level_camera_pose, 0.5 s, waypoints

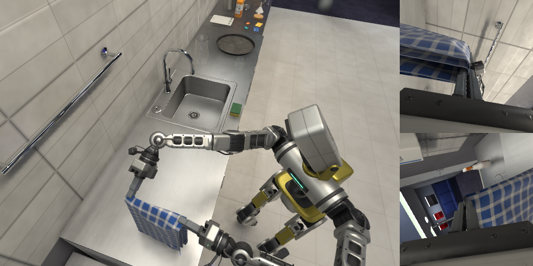R -212 761 333, -41 47 -78, 22 88 42, 4. L -31 761 242, -88 0 47, 0 -100 0, 3. Camera 1096, 3 78 63, 100 -3 0
R447690333459547422522588542004 L492690310412500547500400500003

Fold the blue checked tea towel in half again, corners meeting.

R450696340459549423523587543000 L496696318412500547500400500006
